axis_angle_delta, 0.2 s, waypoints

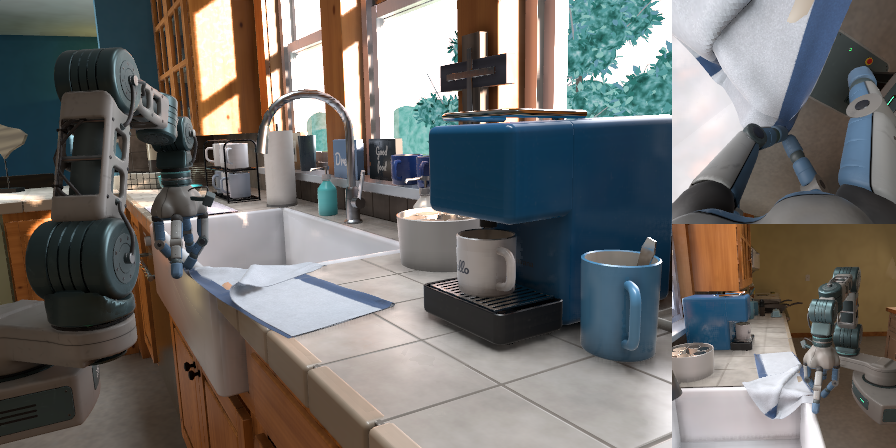R 365 212 27, 0 0 -100, -95 31 0, 0, tips 0 -6 159, 109 0 150, 0 10 159, -109 0 149. Camera 174 -940 285, 42 89 -17, 90 -43 -5

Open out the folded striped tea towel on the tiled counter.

position: 0.0 -0.1 0.0; gripper: 2.9; thumb: 0.0 -1.7 -0.1; index: 1.4 0.0 -1.0; middle: 0.0 1.6 -0.1; ring: -1.3 0.0 -1.0
